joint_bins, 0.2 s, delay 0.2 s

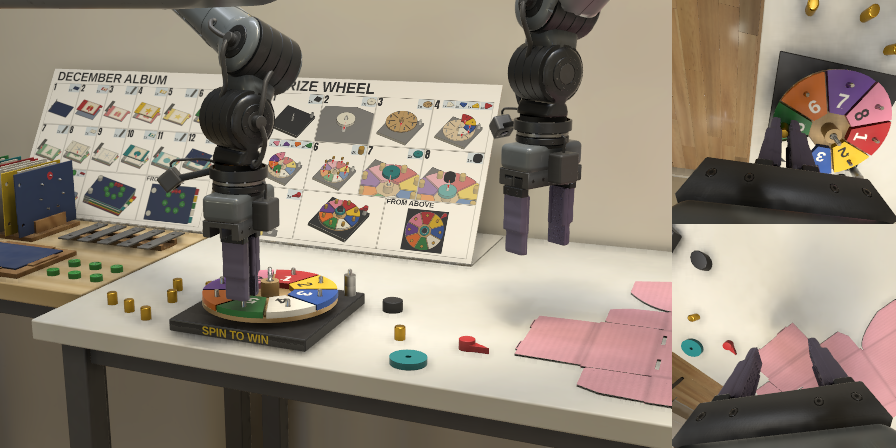R joints 95 56 -129 113 -56 -11 -96, 381 -321 112, 0 0 -100, 86 -52 0, 66. L joints 74 -1 -121 115 -68 -28 115, 197 1 64, 0 0 -100, 100 0 0, 13. Torso joints 598. Base. Camera -765 -542 421, 89 39 -24, 40 -92 -1

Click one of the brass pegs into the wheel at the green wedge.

128 128 128 128 128 128 128 179 128 128 128 128 128 128 128 1 128 128 128 128
